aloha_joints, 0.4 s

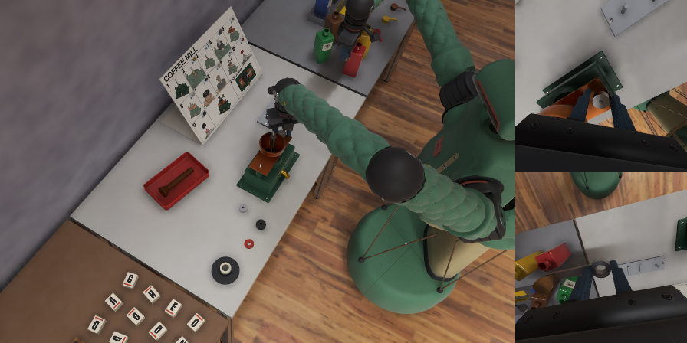R joints 116 67 -84 130 -62 106 -91, 509 -303 241, 0 0 -100, 38 93 0, 33. L joints 140 17 -133 108 134 -61 173, 688 1 139, 0 0 -100, -92 -39 0, 36. Torso joints 480. Camera 691 897 1384, 4 -51 -86, -99 -15 4
[2.436, 0.304, -2.321, 1.882, 2.330, -1.062, 3.021, 0.33, 2.032, 1.172, -1.465, 2.271, -1.085, 1.845, -1.580, 0.30, 0.480]

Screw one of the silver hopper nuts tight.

[2.437, 0.304, -2.321, 1.882, 2.331, -1.064, 3.020, 0.00, 2.033, 1.171, -1.465, 2.271, -1.084, 1.848, -1.580, 0.00, 0.480]
